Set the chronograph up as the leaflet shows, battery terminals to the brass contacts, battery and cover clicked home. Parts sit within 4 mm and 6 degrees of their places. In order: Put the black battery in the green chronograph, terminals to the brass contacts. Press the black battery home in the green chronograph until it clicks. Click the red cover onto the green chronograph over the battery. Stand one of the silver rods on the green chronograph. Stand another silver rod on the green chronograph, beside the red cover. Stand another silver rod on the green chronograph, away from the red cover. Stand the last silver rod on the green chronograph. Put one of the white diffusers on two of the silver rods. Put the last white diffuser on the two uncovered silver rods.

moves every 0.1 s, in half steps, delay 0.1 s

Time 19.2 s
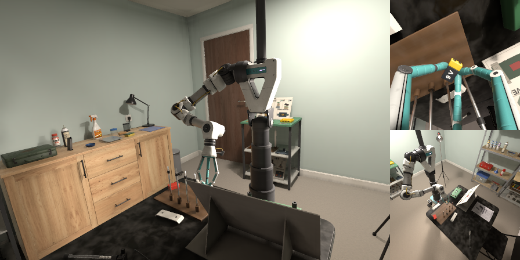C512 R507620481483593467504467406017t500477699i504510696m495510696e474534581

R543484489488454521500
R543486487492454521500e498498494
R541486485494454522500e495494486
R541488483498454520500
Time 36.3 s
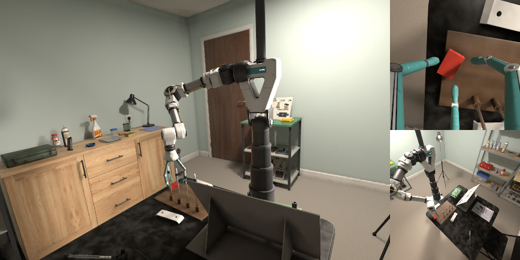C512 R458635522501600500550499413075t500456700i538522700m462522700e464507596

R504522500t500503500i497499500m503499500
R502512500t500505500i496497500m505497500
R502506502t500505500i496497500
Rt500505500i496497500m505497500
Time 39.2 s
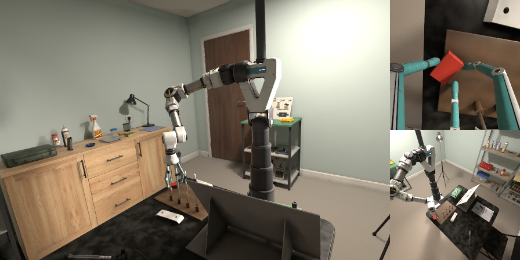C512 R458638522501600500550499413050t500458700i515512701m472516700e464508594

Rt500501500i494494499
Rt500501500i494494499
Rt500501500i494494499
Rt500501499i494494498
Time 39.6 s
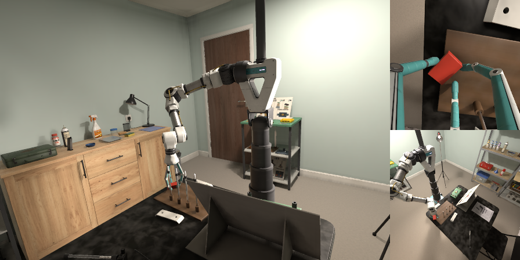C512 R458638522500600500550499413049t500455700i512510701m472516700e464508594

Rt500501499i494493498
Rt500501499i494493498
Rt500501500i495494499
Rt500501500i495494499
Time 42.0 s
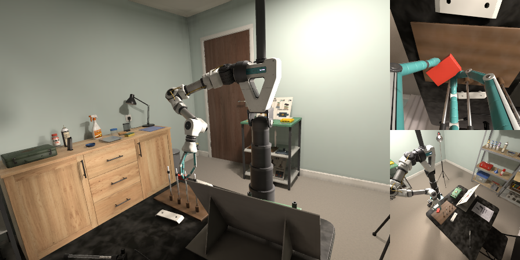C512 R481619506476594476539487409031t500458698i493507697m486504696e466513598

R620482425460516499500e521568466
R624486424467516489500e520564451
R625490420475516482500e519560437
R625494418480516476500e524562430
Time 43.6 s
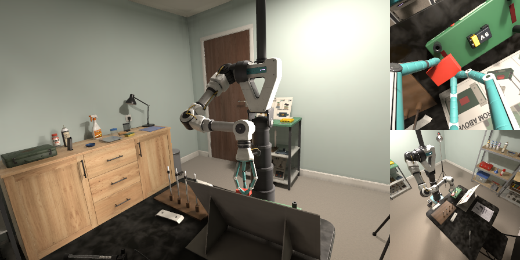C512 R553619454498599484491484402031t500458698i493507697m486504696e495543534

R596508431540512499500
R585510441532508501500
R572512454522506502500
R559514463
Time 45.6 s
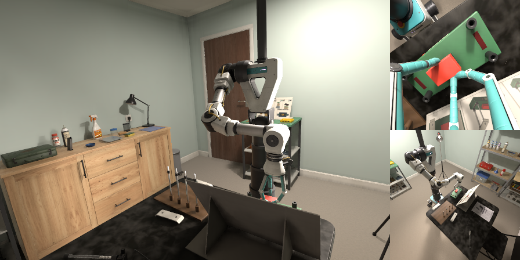C512 R573624442498600506485506401031t500459698i493507697m486504696e521542511

R502506504e487498507
R500508502498500500500
R500510498
R500512498
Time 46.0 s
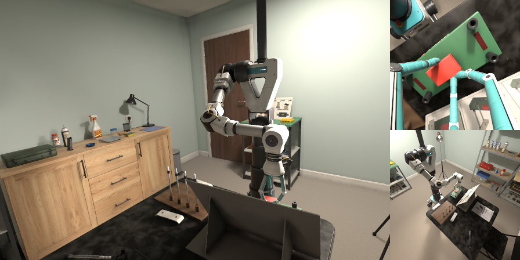C512 R573625442499600504486504401031t500459698i493507697m486504696e520542511

R502512498
R502512500
R502510500
R502510502
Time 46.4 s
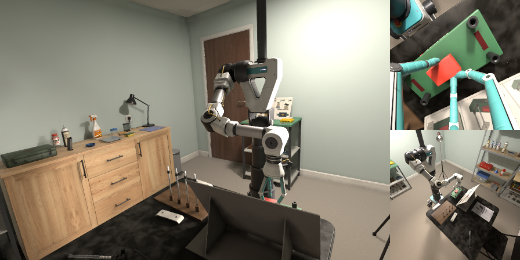C512 R573627442499600504485504401031t500458698i493507697m486504696e521543511

R502512502
R502514500
R502514500498500500500
R502510500
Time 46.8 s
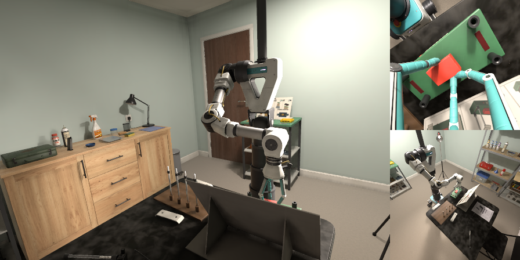C512 R573629442499600505485504401031t500458698i493506697m486504696e521543512

hold
hold
hold
R500504500
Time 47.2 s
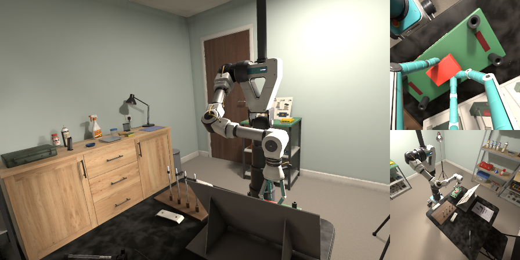C512 R573630442499600504485504401031t500458698i493506697m486504696e521544512

R500506500
R500510500
R500512500
R500512500
hold
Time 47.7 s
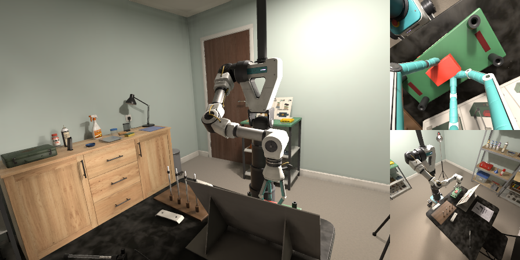C512 R573630442499600504486504401031t500458698i493506697m486504696e522544512

R500512500
hold
R502500500500500500500
R500500500
hold
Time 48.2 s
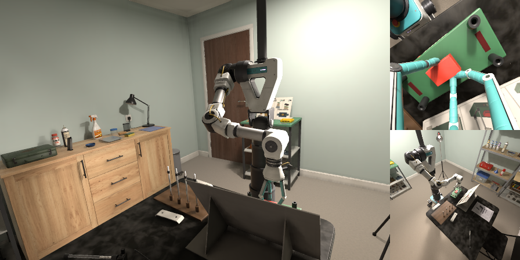C512 R573630442499600504486504401031t500458698i493506697m486504696e522544512

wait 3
R500500500t500520496i482484489m518493493
Rt500506499i495495497m506498498
Rt500499500i501500500m499500500
Rt500499500i501500500m499501500
Rt500499500i501501500m499501500
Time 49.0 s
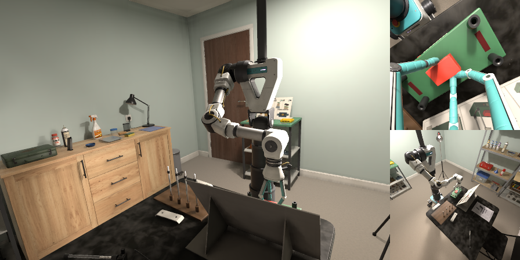C512 R573630442499600504486504401034t500456698i494507697m484504696e521544512

R502498502t500499500i502501500m499501500
Rt500495500i510502500m493506501
Rt500488500i524507501m484512502
Rt500487501i534512502m482514503
Rt500494501i540514501m487510502
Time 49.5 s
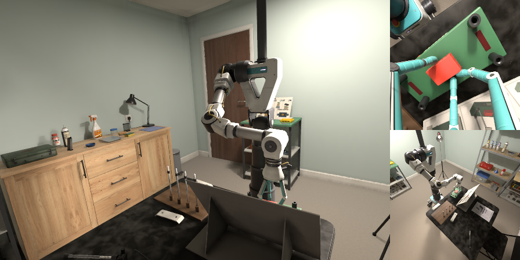C512 R573630442499600504485504401053t500446698i508513697m473513698e521544512

R504496500t500501501i536511499m494505501
R502486500t500505500i513504500m498502500
R502470500t500502500i496497501m503499500
R498448500498500500500t500506500i488495502m508496500
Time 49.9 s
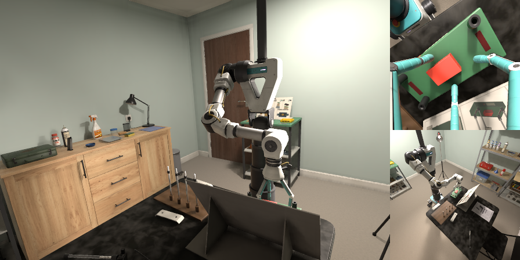C512 R573629442499600504486504401085t500445699i544524698m464520699e521543512

R494432504492500499500t500511500i489495501m510495500
R481426509480500498500t500512500i490494500m510494500
R467426517468500497500t500512500i490494500m510495500
R452434524458500497500t500512500i490494500m504498500
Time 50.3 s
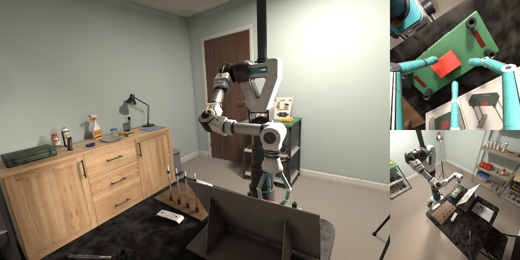C512 R571620442500600498486498401058t500457699i530517699m475514699e513542516

R444442528452500498500t500512500i496498500m504498500
R439450529450500498500t500512500i496498500e401506605
R438456529448500500500t500501500
R429458533450502504500t500506498i487493497m511494497
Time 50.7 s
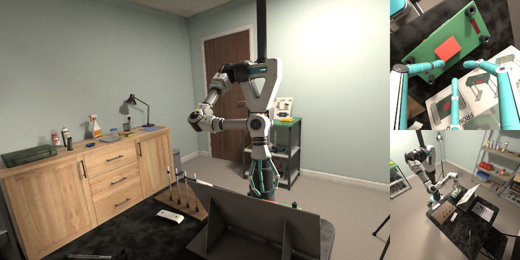C512 R562610444501596473485473405038t500472700i522513700m480512699e497544532

R421458536453502506500t500502500i498499500m500500501
R405452537467502509500t500504500m498501500
R391450537481502513500t500502501e427464588
R377448536493504515500t500503500m498501500e428448573
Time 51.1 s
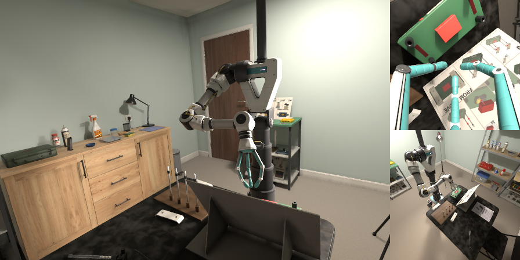C512 R549603448497587451486452414033t500475699i519511699m481511699e486543549

R371452538501504516500e431438565
R371454538511506513500e436432553
R375456534521504510500
R388460525534504505500
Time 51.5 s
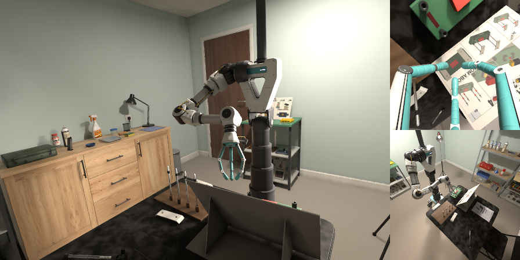C512 R528596454490587452488451414032t500477699i519511699m480511699e476533558

R400466516542502497500
R411470511549502492500
R415472509551502488500
R417472509549502486500
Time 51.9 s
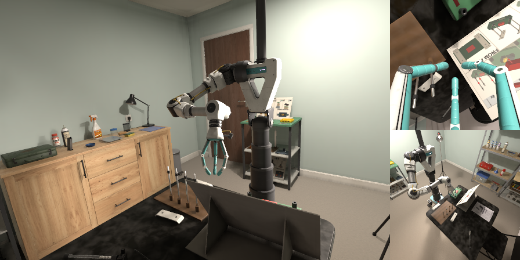C512 R511592459490596472486471405032t500477699i519511699m480511699e470521555

R419474510545500486500
R427478510535500487500
R437484509525500490500
R451490510515500493500
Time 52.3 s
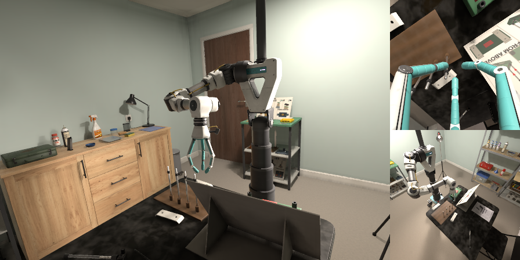C512 R499589462498600495485495401032t500477699i519511699m480511699e468514551

R465496509
R479498506
hold
hold
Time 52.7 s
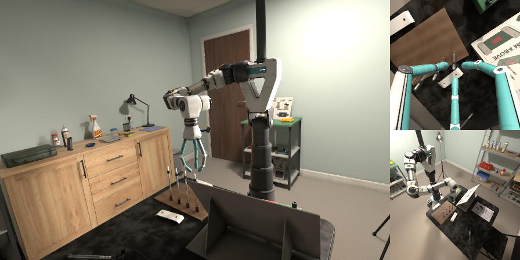C512 R493588464500600500484500401032t500477699i519511699m480511699e468513551

hold
hold
R502512498e500498500
R500526498
R500542496
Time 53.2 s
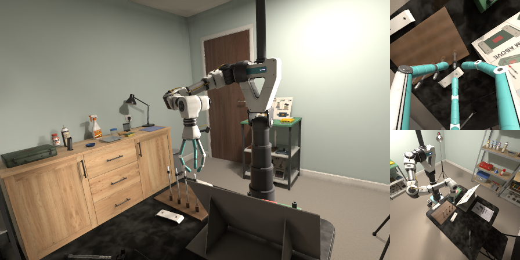C512 R492589463500600500484500401032t500477699i519511699m480511699e468513551

R500550496
R500550498500502500500
R500546498
R502536502
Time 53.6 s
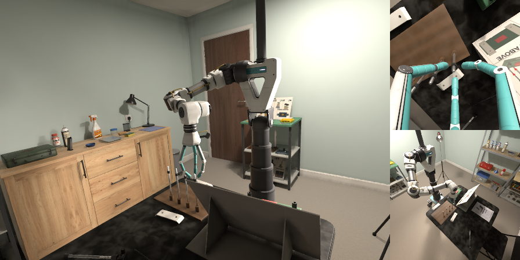C512 R492597463500600500484500401032t500477699i519511699m480511699e469516551

R502524502t500502500i498498500m502499500
R504514502t500508500i493496500m507496500
Rt500511500i490494500m510494500
R504502500t500501500i498499500m502499500
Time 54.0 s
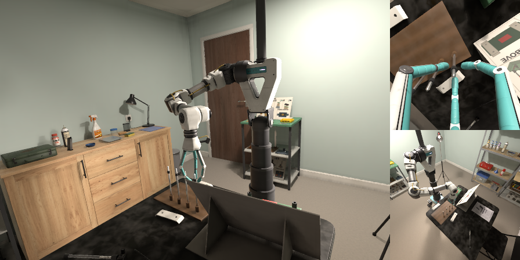C512 R492601463500600500484500401023t500482699i515509699m484509699e470518551

Rt500505498i492496497m507496497
Rt500503500i497498500m503498500
Rt500505500i495497499m505497499
Rt500507498i491495497m509495497
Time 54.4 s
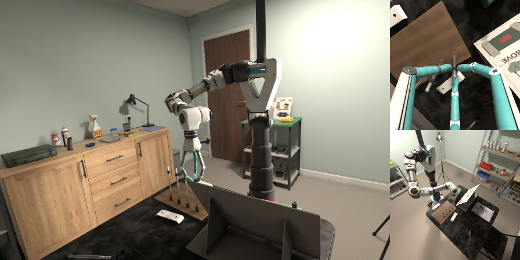C512 R492601463500600500484500401011t500487699i510506699m490506699e470518551

Rt500511496i485491494m514492494
hold
hold
R504484500i487492494
R504470500
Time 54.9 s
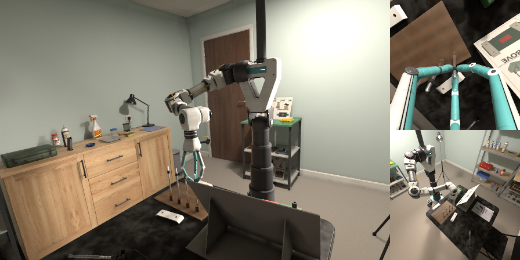C512 R492601463500600500484500401009t500488699i509506699m491506698e470518551

R504448500
R504432500
R512422499
R526420496
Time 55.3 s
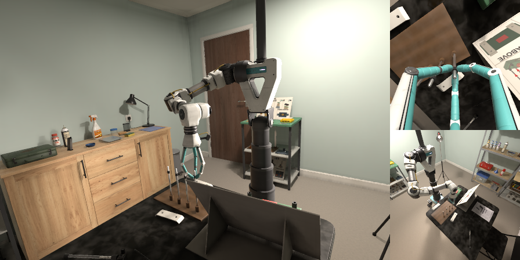C512 R492594463500600499484500401009t500488699i508506699m491506698e469514551

R555430488e500474470
R584440479e510480453
R611452471
R629464464
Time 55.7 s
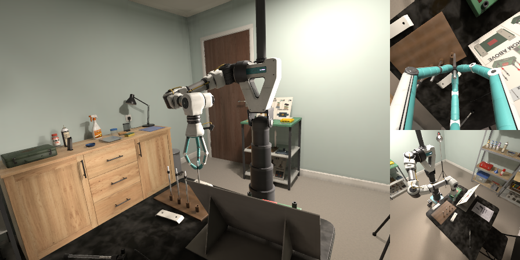C512 R500583461500600499484499401009t500488699i508506699m491506698e469511545

R638476459
R642482455
R640490453
R638494453
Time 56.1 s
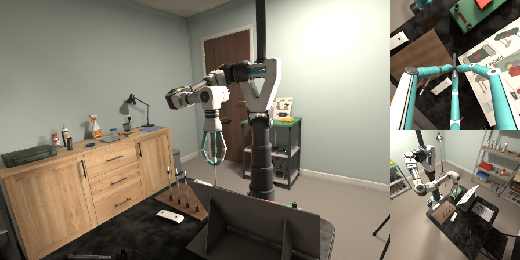C512 R521579454500600500484500401009t500488699i508506699m491506698e477513531

R638498453500498500500e567506411
R638500453
R638502451
R638504449
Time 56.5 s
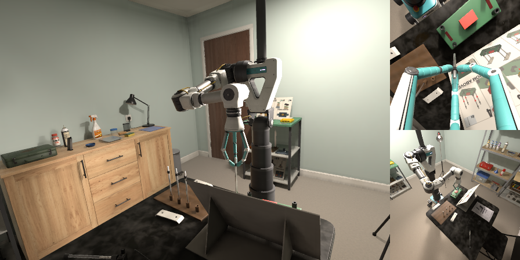C512 R542579446500600500484500401009t500488699i508506699m491505698e489514516

R637504445
R633504442
R625504444
R615506447
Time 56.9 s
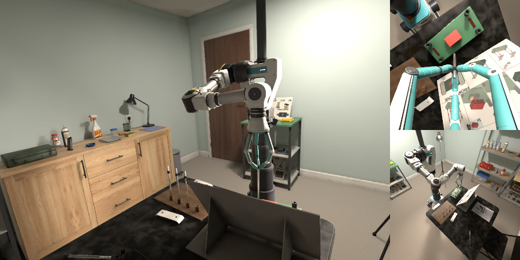C512 R563580438500600500484500401009t500488699i508506699m491505698e505515503

R602506452
R590506459
R573506466
R558506473e554492474
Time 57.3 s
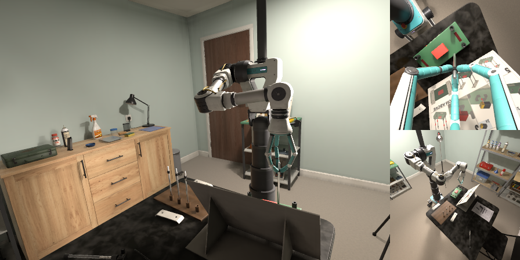C512 R579582430500600500484500401009t500488699i508506699m491505698e518515495

R542506479
R531506484
hold
R510502497
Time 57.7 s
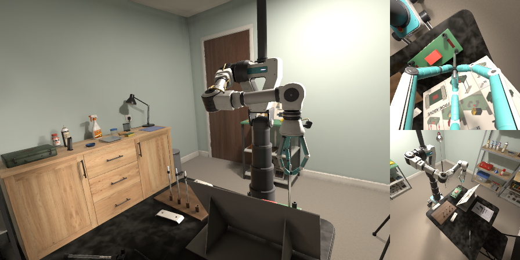C512 R586583426500600500485500401009t500488699i508506699m491505698e524514493

hold
Ri487491494m514493494
hold
hold
